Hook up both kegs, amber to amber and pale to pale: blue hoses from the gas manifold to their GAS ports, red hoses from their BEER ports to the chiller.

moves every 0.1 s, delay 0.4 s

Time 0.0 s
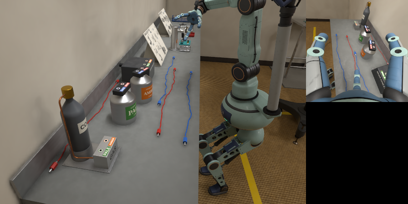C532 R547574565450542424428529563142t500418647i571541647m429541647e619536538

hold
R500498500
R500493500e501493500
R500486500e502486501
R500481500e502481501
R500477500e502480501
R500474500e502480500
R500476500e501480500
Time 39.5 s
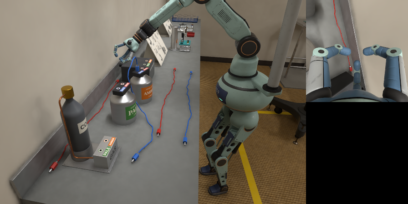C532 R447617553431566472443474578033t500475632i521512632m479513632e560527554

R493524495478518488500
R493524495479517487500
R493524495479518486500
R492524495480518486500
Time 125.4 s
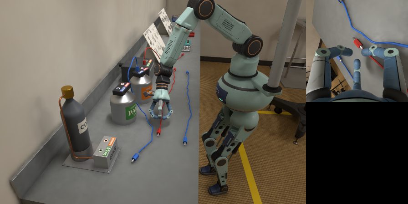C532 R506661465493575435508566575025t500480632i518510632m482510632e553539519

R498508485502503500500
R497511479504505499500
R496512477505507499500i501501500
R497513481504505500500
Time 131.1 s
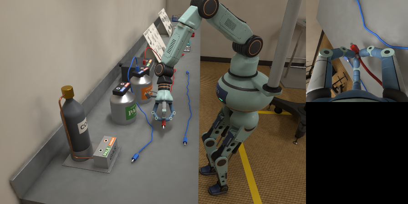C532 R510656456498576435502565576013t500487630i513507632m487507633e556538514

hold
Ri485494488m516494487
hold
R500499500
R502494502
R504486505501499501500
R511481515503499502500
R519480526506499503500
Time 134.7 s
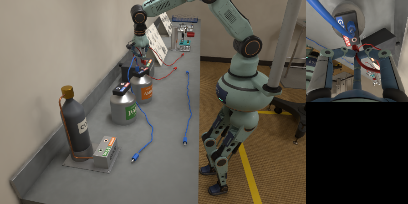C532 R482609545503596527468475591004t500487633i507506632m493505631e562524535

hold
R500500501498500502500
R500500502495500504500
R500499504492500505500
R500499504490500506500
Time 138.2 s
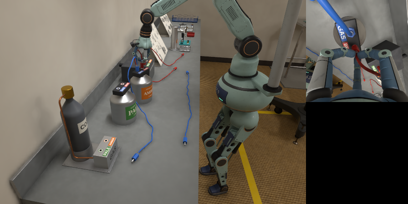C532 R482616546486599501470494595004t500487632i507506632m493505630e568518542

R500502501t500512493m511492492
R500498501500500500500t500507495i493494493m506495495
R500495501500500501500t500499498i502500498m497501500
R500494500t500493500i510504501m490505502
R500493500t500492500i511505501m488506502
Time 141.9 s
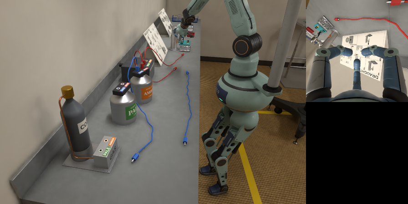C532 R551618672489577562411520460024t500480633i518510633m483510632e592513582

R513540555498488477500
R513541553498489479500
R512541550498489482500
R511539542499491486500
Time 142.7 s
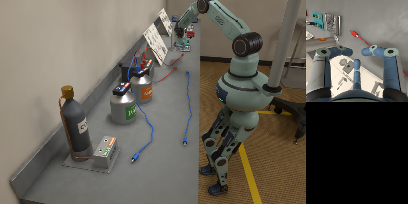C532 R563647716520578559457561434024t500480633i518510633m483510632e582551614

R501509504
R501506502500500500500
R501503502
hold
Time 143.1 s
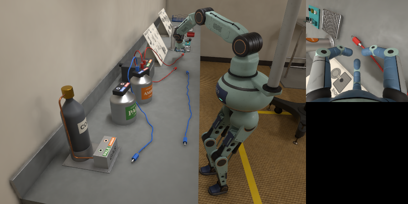C532 R566659726525576560470565430024t500480633i518510633m483510632e582568621

hold
hold
R502509505t500501499i497499499m502499499
R505517511500499500500t500505497i493496496m507496496
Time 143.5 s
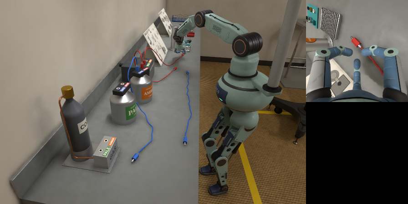C532 R566661728525576561471565430024t500480633i518510633m483510632e582572622

R507522514t500502499i497498498m503498498
R506522513t500505498i493496496m507496496
R504518509t500499502i503502502m497502502
R503512506m497502503
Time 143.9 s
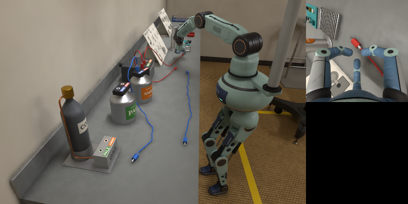C532 R567664729525576560471565430023t500480632i517510632m483510632e583573622

R503506506t500497502
R504506507i498499502m502499502
R504506508t500499501
R504506506i501502502m504499501
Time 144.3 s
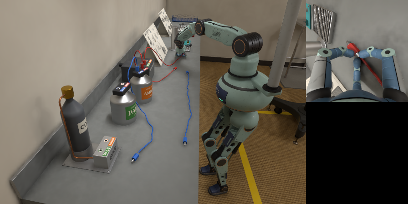C532 R569672734525576561471565430014t500484631i513507630m487507630e585586625

R503507504t500503499i498501500m502500499
R502508503t500505498i496500498m504499497
R502509501
R501509501t500505498i496499498m504499497
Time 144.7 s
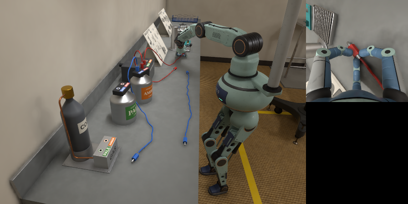C532 R570672737524576561471565430017t500481633i514506632m486506633e586590626

R501505501t500505498i496499497m505498496
R501500501t500506498i495498497m506498496
R501496501i494498496m507497495
R501491501t500505498i493496495m508496494
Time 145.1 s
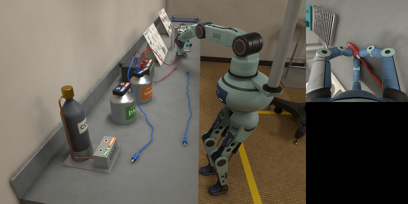C532 R571672737524576561471565430016t500481632i514506632m487506633e587592626

R500484500
R500479500i491496494m510496493
R500477500t500504498i490496493m510495493
R500477500m511495492
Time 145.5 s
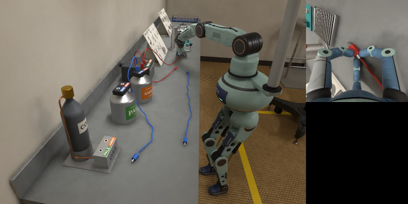C532 R571671737525576561471565430014t500485631i514507632m487507633e587590626

R500478500i489495492
R500482500t500505497i488495491m512495491
R500489500m513494490
R500494500t500506497i486494490m514494490
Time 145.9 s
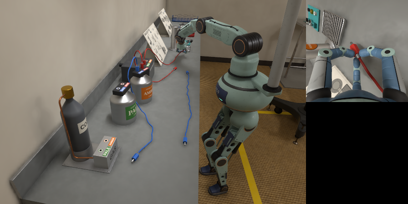C532 R571662737524575561472566430013t500485631i514507632m487506632e587583626

R500497500i486494489m514494489
Rm515494489
Ri485494489
hold
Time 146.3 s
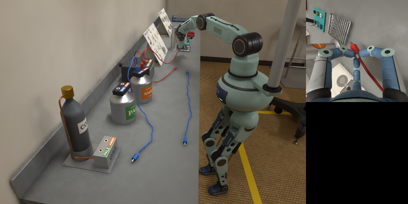C532 R571656737524576561471566430013t500485631i514507632m487507632e587577625

hold
hold
hold
R500490498500500501500
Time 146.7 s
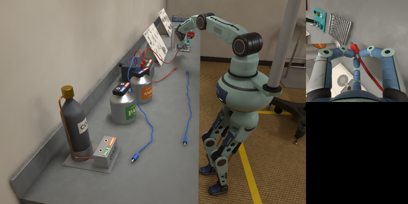C532 R571655737524576561471565430013t500485631i514507632m487507632e587576625

R499479495500501502500
R497468487500502503500
R494462478500502505500
R491454469500503508500
R490449461500503510500i485494488m516495488
R489453455501503511500
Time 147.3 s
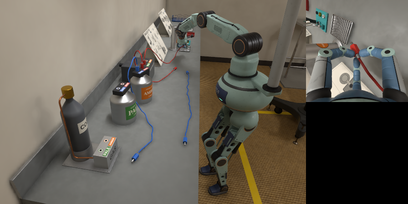C532 R571651736524576561470565430013t500485631i513507632m487507632e587571624

R488458451501504512500
R486464446500504514500
R485468442500504515500
R485472439501504515500
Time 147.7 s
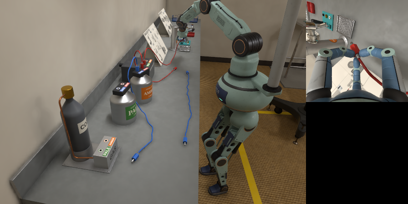C532 R567632723517577561461562432013t500485631i514507632m487507632e588546614

R484475438501503516500t500505498i484495488
R484477438500503517500
R484478438499504517500
R483481438499504516500
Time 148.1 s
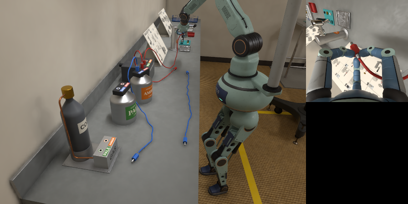C532 R561616700505578563445554436013t500485631i514507632m487507632e591523596

R481483437499504516500t500509495i488493492m512493492
R481486437498503516500
R482487437497503516500
R481487436496504515500t500509494i487493491m513492491
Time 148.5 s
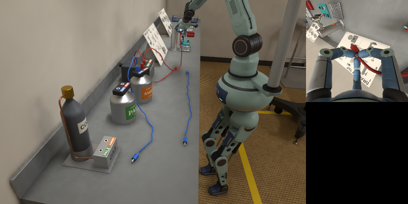C532 R554605674489576564431540440009t500486631i511506630m490506630e598508574

R480488436495504514500m513492490
R480488437495504513500t500509494i486493490
R480487436494505513500
R481487437493505511500
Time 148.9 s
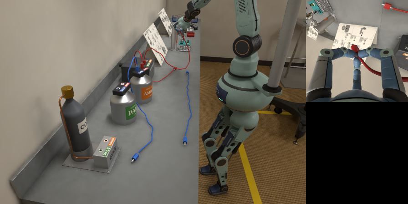C532 R546598646474572565420521444008t500487632i511506631m490506631e607500555

R480486437492505509500
R479486437491505508500
R479486436490505507500
R480487436489505505500t500506497m514493489
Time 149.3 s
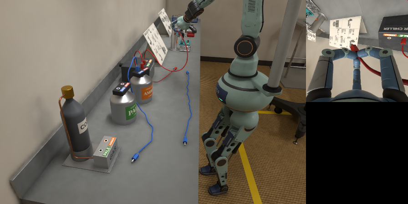C532 R537591615463569562413498450005t500491629i511504632m490505632e621497541

R478487437488506504500
R475489437488506503500
R471492439488506502500
R466496442488507501500
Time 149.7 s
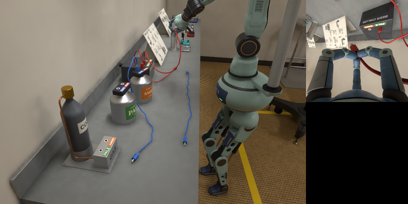C532 R529586591460571557411484458005t500491629i511504632m490505632e626496540

R461500444487507500500
R458504446487506499500
R455506448488506499500
R453508449488507499500
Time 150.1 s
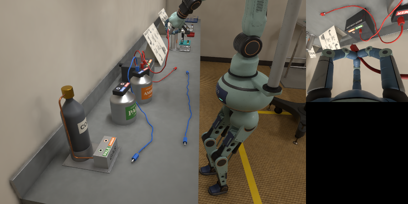C532 R519581564461578549408473470005t500492629i511504632m490505632e621497541

R452509449488507499500
R452510449489507499500
R454512450490507499500
R455516451490506500500
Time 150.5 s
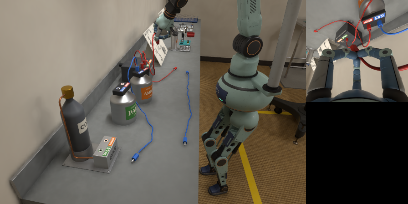C532 R500582538467587537405470487005t500492629i511504632m490505632e596502534

R456521452491506500500
R458527454492506500500
R462533458493505501500
R471534468494504502500
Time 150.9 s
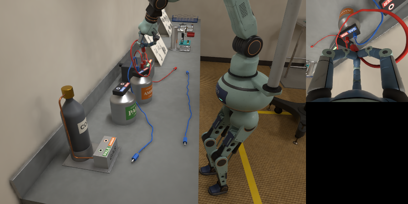C532 R482586519473592528404472500004t500492629i511504632m490505632e579511527

R482531480496503502500
R491525491497502501500
R497519497498501501500
R499513499
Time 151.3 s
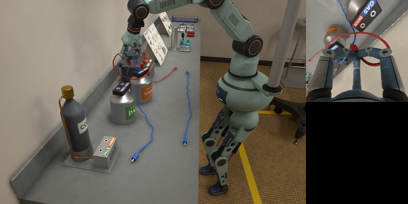C532 R464597499476595520405473512004t500492629i511504632m490505632e560530517

R500509499
R500506500
hold
hold
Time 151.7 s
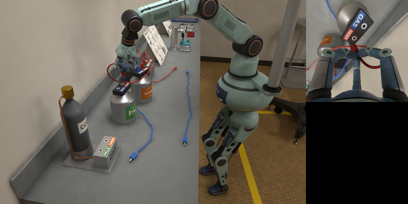C532 R459608494475595517405472517004t500492629i511504632m490505632e555538514

hold
R499501500498500503500
R498502500496500506500
R499502501494500508500i485494489m514492489
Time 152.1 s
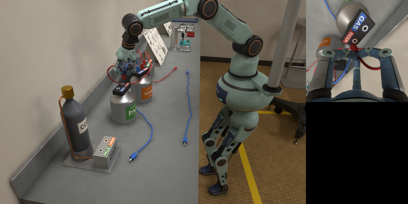C532 R459611494475595517406472517004t500492629i511504632m490505632e555539514

R500502501493500508500
R500501500494500507500
R500501500496500505500
R500502500497500504500
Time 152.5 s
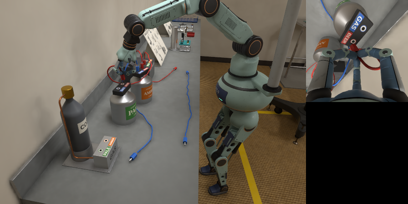C532 R459611494468594512408466519004t500492629i511504632m490505632e558534516

hold
R500501500499500501500
R500502500
hold
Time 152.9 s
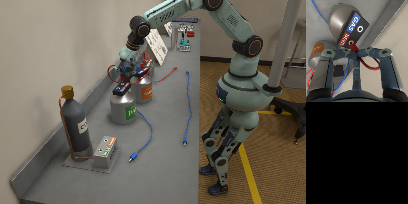C532 R459612494461592506411460521004t500492629i510504632m490505633e560530518

hold
hold
R500500501501500501500
R500501501503500503500
